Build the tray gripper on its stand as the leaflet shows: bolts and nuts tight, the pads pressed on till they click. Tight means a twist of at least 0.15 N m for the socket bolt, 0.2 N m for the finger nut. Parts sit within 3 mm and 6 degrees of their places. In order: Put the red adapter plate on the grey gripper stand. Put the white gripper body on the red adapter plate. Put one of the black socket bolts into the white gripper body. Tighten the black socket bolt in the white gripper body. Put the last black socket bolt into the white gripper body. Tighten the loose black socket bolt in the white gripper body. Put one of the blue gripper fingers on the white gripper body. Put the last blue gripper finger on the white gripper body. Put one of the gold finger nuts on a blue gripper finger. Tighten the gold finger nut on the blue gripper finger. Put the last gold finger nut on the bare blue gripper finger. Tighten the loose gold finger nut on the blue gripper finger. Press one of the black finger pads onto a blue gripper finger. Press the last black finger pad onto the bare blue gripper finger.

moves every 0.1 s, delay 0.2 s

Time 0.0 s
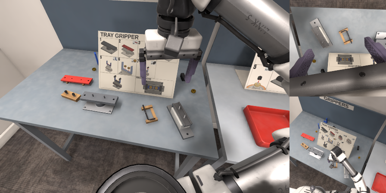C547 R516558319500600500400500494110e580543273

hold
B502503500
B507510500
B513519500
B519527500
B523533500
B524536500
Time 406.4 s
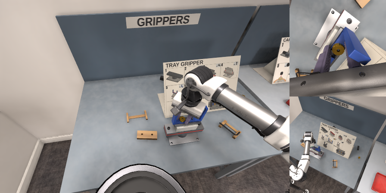C547 R542622327500600500417499555025e590565250

R501500499500516500500
R501500499499530500500
R501500500499538500500
R502500500500539500500
R502500499500539499500
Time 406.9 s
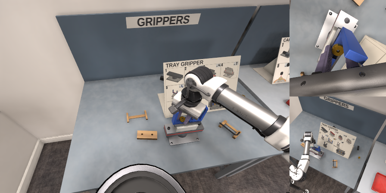C547 R542622328499600500440500580025e590563250

R502500499499540499500
R502500499499540500500e499495500
R502500498500540500500
R501500498500540500500
R500500498499539500500
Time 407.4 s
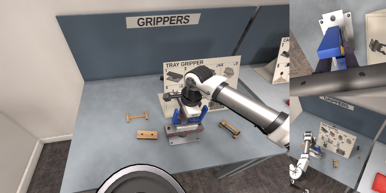C547 R542622328499600500499500600026e589559250

R500500498499539500500
R500500498499537500500
R501500498500525500500
hold
hold
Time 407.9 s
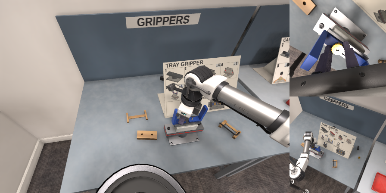C547 R543622328500600500562500578026e588555249

R500500499499501500500
hold
R500500499499501500515
R500500499500501500505
hold
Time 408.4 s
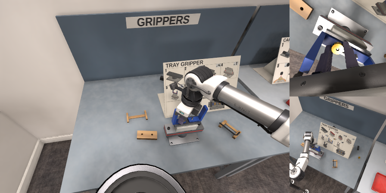C547 R543622328500600500563500577025e588555250

hold
hold
hold
R500500500500497500500
R500500500500481500500
R499500500500465500500
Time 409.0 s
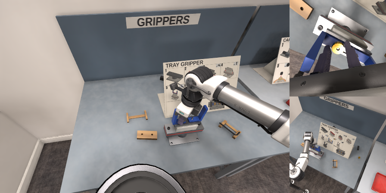C547 R543622328500600500563500578030e588555249

R499500500500457500500
R500500500500455500500
R500500500500454500500
R500500500500454500500
R500500500500455500500
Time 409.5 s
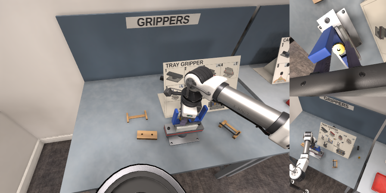C547 R543622327500600500493500600030e589560250

R500500500500455500500
R500500500500455500500
R500500500500458500491
R500500500500473500500
hold
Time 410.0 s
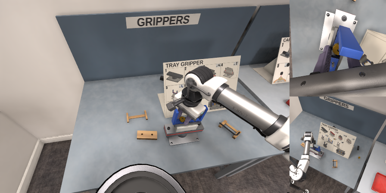C547 R543622327499600500427499568030e590565250

hold
R500500500500500500500
hold
R501500499500503499500
R501500499500516499500
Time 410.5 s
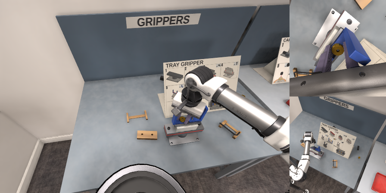C547 R542622328499600500417499555025e590565250

R501500499499530500500
R501500499499537500500
R501500499500539500500
R502500499500539500500
R502500499499540500500
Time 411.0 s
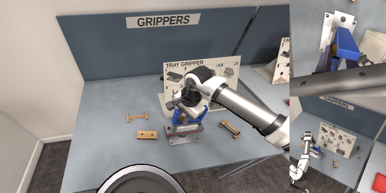C547 R542622328499600501458499591026e589562250

R502500499499540499500
R501500498500539499500
R501500498500539500500
R501500498499540500500e499495499
R501500498499540500500
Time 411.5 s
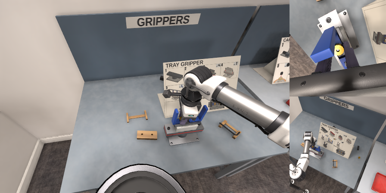C547 R542622328500600501520499598026e589558250

R500500498499536500500
R500500498500524500500
hold
hold
hold
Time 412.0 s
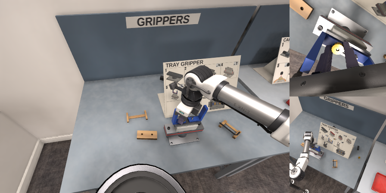C547 R543621328500600501563499577025e588555250

R500500500500500500500
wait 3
R500500500500500500515
R500500500500500500505
hold
hold
R500500499500494500500
R499500499499477500500
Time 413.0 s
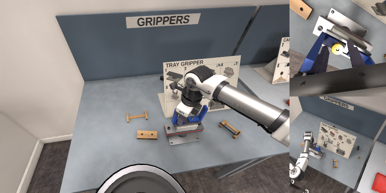C547 R543621328500600501563499578031e588555250

R499500499499462500500
R500500500500456500500
R500500500500456500500
R500500499500456500500
R500500500500456500500
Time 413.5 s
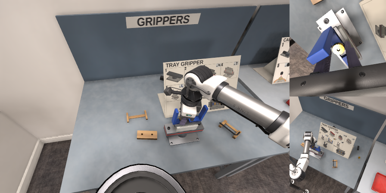C547 R542621328500600500506500600030e589559250

R500500500500455500500
R500500500500455500500
R500500500500456500500
R500500500500463500470
R500500500500479500500
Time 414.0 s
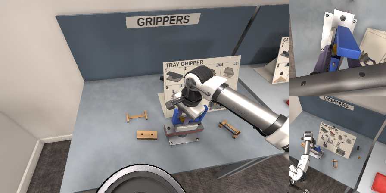C547 R542621327500600500426500567030e590564250

hold
R500500500
hold
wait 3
R501500500500505500500
R500500499499510500500
